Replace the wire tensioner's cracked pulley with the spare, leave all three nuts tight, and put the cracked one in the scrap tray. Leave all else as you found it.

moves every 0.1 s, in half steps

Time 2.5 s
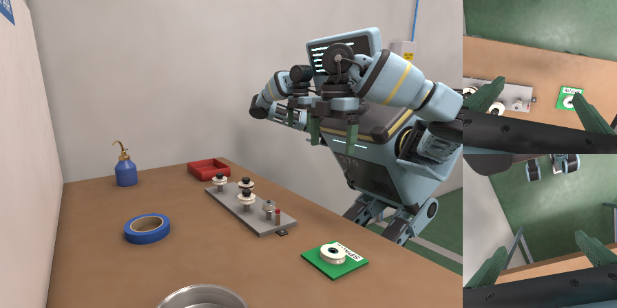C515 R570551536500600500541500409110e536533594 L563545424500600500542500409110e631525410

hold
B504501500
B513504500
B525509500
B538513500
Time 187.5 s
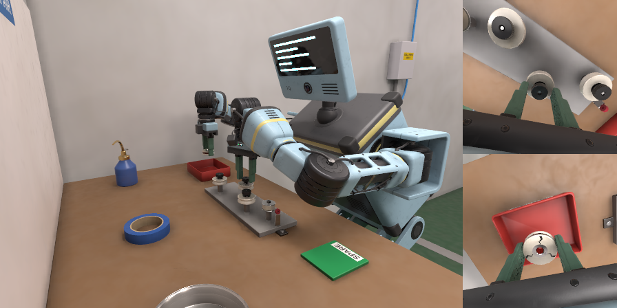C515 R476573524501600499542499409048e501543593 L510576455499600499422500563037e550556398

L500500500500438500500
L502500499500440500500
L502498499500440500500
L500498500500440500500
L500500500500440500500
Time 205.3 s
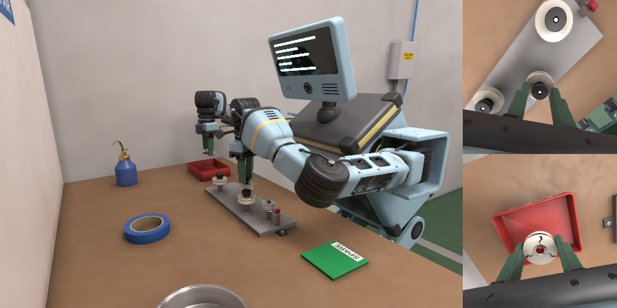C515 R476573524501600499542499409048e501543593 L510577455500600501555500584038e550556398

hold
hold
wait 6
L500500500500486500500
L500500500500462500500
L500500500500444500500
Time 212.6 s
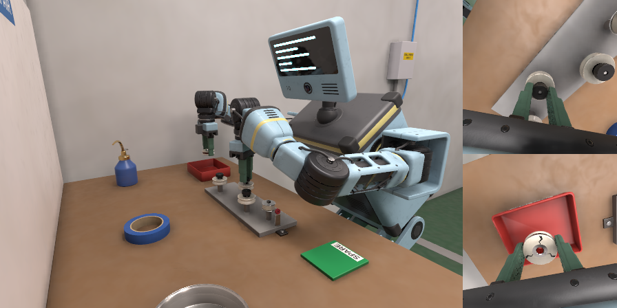C515 R476573524501600499542499409048e501543593 L510577455500600499444499417023e550555398

L500500500500550500500
L500500500500572500500
L500500500500576500500
L500500500500578500500
L500500500500578500500
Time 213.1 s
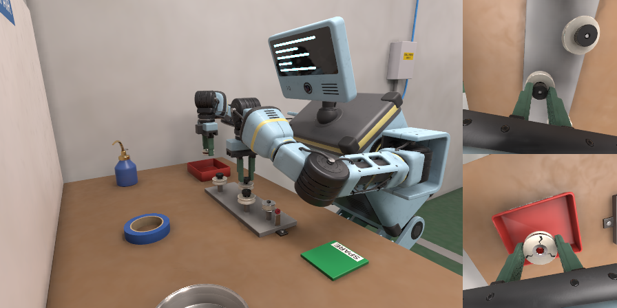C515 R476573524501600499542499409048e501543593 L510577455499600499404499471023e550555398

L500500500500578500500
L500500500500578500500
L500500500499578498500
L500500500499580498500
L500500500500578500500
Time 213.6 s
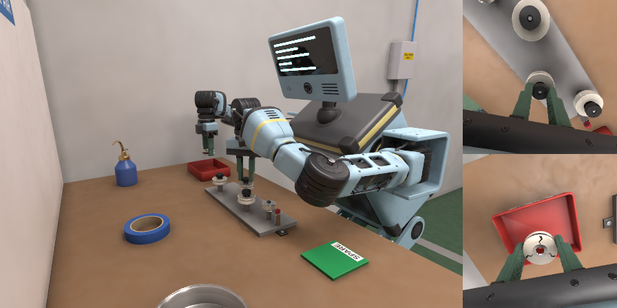C515 R476572524501600499542499409048e501543593 L510577455499600499407499537023e550556398

L500500500500578500500
L500500500500578500500
L500500500500578500500
L500500500500578500500
L500500500500578500500
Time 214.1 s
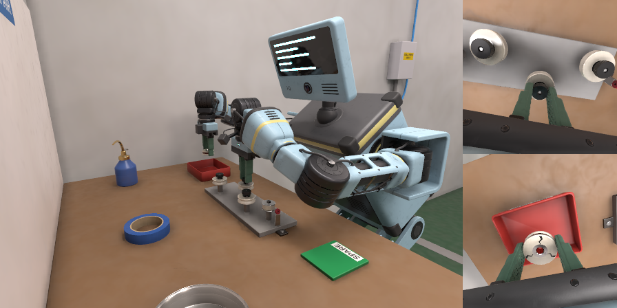C515 R476573524501600499542499409048e501543593 L510577455499600500464499593023e550556398

L500500500499576498500
L500500500499578498500
L500500500500578500500
L500500500500578500500
L500500500500578500500
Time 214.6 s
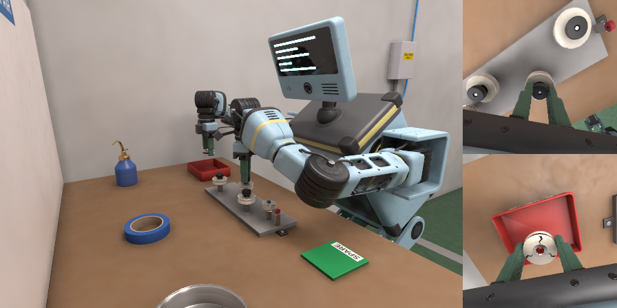C515 R476573524501600499542499409048e501543593 L510577455500600501537500593023e550556398

L500500500500560500500
L500500500500528500500
L500500500500508500500
hold
hold
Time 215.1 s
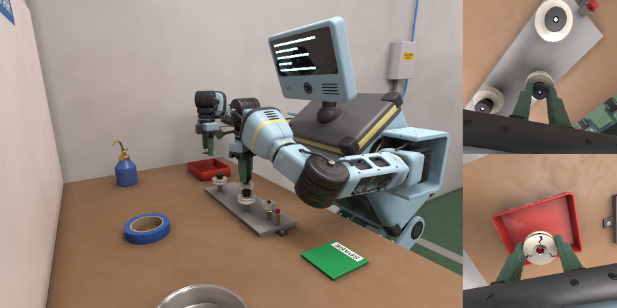C515 R476573524501600499542499409048e501543593 L510577455500600501555500583023e550556398

L500500500500500500515e502490496
L500500500500500500514
hold
hold
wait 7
L500500500500500500496
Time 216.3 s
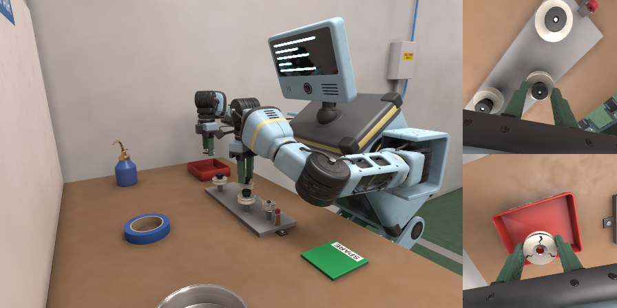C515 R476573524501600499542499409048e501544593 L510577455500600501555500583037e550555397

hold
L500500500500500500496
hold
L500500500500500500496
hold
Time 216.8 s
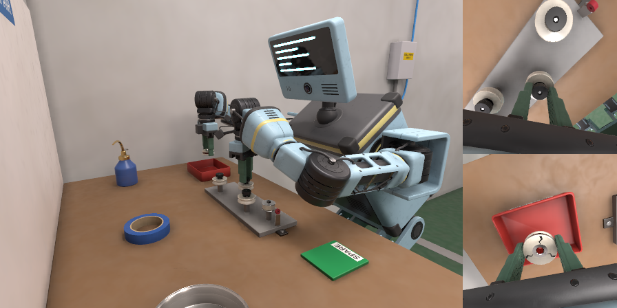C515 R476573524501600499542499409048e501544593 L510577455500600501555500583025e550555397

L500500500500500500496
hold
L500500500500500500496
hold
L500500500500500500496
L500500500500500500505
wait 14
L500500500500500500514
hold
